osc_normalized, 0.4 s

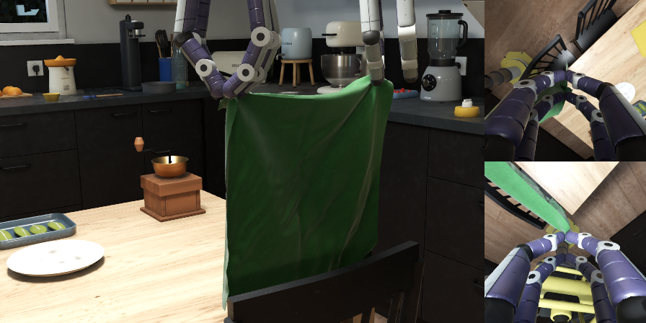R 479 85 1154, -10 -3 -99, 27 -96 0, 0, tips 29 -11 236, 29 13 235, -29 11 236, -29 -9 236. L 633 399 1154, -4 10 -99, 95 33 0, 0, tips 29 8 235, 29 -10 236, -29 -13 235, -29 11 235. Camera 131 1174 1232, 51 -83 -21, -85 -52 -2

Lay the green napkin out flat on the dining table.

[-0.010, -0.002, -0.179, 0.000, 0.000, 0.014, 1.00, 0.000, 0.000, 0.000, 0.000, 0.000, 0.000, 0.000, 0.000, 0.000, 0.000, 0.000, 0.000, -0.009, 0.002, -0.185, 0.000, -0.014, 0.000, 1.00, 0.000, 0.000, 0.000, 0.000, 0.000, 0.000, 0.000, 0.000, 0.000, 0.000, 0.000, 0.000]
